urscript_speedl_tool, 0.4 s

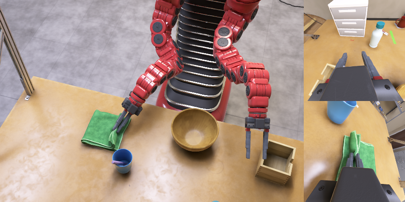R -156 1371 856, -56 60 -57, -81 -53 24, 7. L 371 1208 639, -4 57 -82, -100 0 5, 47. Camera 1409, 0 81 59, 100 0 0

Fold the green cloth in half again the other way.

speedl(in_tool([0.031, 0.147, -0.026, 0.02, 0.02, 0.00]), a=5) # right
rq_move(242) # right
speedl(in_tool([0.000, 0.000, 0.000, 0.00, 0.00, 0.00]), a=5) # left
rq_move(105) # left
